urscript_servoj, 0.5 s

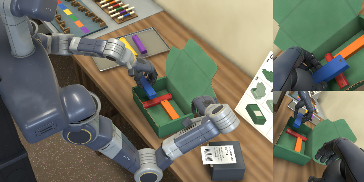R joints 29 42 -1 86 62 -116 -62, 492 -248 183, 10 24 -97, 36 90 26, 39, tips 15 20 124, 21 74 125, 4 74 126, -13 75 122, -27 77 110. L joints 33 54 -81 109 26 -86 53, 477 56 110, 0 0 -100, -98 18 0, 25, tips 15 -28 124, 21 -68 125, 5 -68 125, -13 -68 122, -27 -65 109. Torso joints 594. Base. Camera -173 -942 1259, 37 61 -70, 84 -55 -3
servoj([0.5097, 0.7280, -0.0261, 1.4962, 1.0746, -2.0185, -1.0789]) # right
rq_move(150) # right
set_thumb([0.015, 0.020, 0.124]) # right
set_index([0.021, 0.074, 0.125]) # right
set_middle([0.004, 0.074, 0.126]) # right
set_ring([-0.013, 0.075, 0.122]) # right
set_little([-0.027, 0.077, 0.110]) # right
servoj([0.5771, 0.9371, -1.4131, 1.8952, 0.4553, -1.5036, 0.9247]) # left
rq_move(189) # left
set_thumb([0.015, -0.028, 0.124]) # left
set_index([0.021, -0.068, 0.125]) # left
set_middle([0.005, -0.068, 0.125]) # left
set_ring([-0.013, -0.068, 0.122]) # left
set_little([-0.027, -0.065, 0.109]) # left
set_torso([0.594])
set_base([0.000, 0.000, 0.0000])

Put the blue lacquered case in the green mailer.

servoj([0.5096, 0.7291, -0.0254, 1.4965, 1.0757, -2.0196, -1.0774]) # right
set_thumb([0.015, 0.019, 0.124]) # right
set_index([0.021, 0.073, 0.125]) # right
set_middle([0.004, 0.075, 0.126]) # right
servoj([0.2592, 0.9695, -1.3674, 1.7406, 0.3986, -1.5444, 1.0870]) # left
rq_move(228) # left
set_thumb([0.016, -0.048, 0.117]) # left
set_index([0.021, -0.056, 0.122]) # left
set_middle([0.005, -0.062, 0.123]) # left
set_ring([-0.012, -0.065, 0.121]) # left
set_little([-0.027, -0.066, 0.109]) # left
set_base([0.000, 0.000, 0.0002])
